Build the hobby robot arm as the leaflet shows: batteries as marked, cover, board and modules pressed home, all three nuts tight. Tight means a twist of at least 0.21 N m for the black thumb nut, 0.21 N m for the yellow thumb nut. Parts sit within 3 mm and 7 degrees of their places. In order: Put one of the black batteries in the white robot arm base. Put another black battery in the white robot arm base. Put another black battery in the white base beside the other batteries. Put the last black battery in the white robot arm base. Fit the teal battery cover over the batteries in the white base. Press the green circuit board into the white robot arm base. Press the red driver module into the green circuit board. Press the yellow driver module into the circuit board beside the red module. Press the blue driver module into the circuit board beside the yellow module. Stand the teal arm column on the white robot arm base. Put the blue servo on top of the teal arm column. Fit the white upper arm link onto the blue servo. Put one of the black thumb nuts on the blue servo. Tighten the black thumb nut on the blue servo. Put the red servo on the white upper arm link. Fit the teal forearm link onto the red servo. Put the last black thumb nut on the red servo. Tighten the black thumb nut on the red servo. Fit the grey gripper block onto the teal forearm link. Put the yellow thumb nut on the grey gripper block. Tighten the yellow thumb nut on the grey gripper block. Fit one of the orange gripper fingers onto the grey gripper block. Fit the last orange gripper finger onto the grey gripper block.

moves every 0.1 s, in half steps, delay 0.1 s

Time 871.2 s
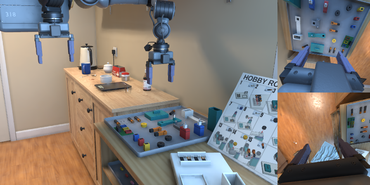C515 R426532471500600500590500544094e370417447 L521561516500600500410500456094e519468585

hold
B500500502
B501500507
B502500513
B503501520
B503501527
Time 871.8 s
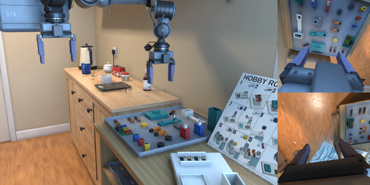C515 R428532471500600500589500546094e372417446 L522561520500600500411500454094e518468587

B504501534
B505501540
B506501546
B506501551
B507501556
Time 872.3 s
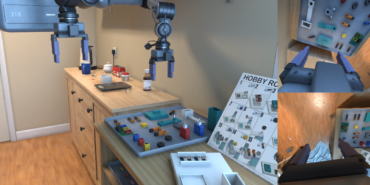C515 R439532477500600500581500559094e386417444 L524561539500600500419500441094e511468604

B508502561
B508502566
B509502570
B509502573
B509502576
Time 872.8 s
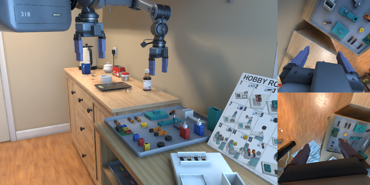C515 R455532491500600500564500577094e411417445 L522561572500600500437500423094e494468630

B510502579
B510502581
B510503582
B510503582
B510502582
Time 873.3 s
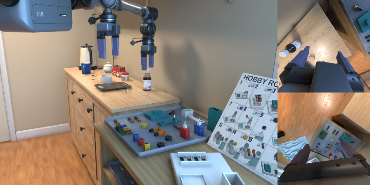C515 R469532512500600500537500593094e441417455 L508561610500600500463500407094e464468656

B510502582
B511502581
B510503580
B510503578
B509502575
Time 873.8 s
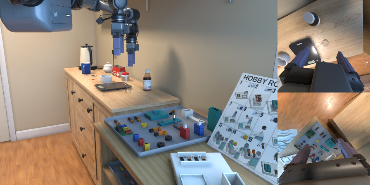C515 R476532537500600500506500600094e467417474 L484561642500600500494500400094e426468672

B509502572
B509502569
B508502565
B507501560
B507501555
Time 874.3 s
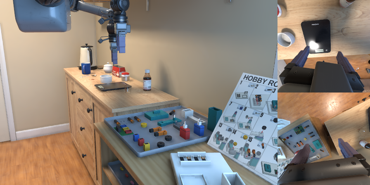C515 R476532559500600500480500598094e484417496 L455561662500600500521500402094e391468676

B506501550
B506501544
B505501538
B504501532
B503501525
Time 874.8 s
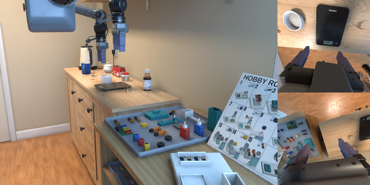C515 R473532572500600500463500593094e492417514 L434561670500600500537500407094e367468673

B502501519
B501500512
B501500506
hold
hold
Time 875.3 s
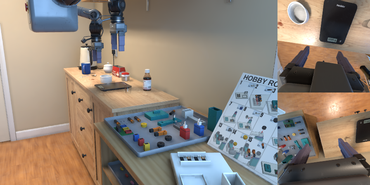C515 R471532577500600500458500591094e494417520 L428561672500600500542500409094e359468671

hold
hold
R500492500e500492500 L500492500e500492500
R500478500e500478500 L500478500e500478500
R500464500e500464500 L500462502e500464500
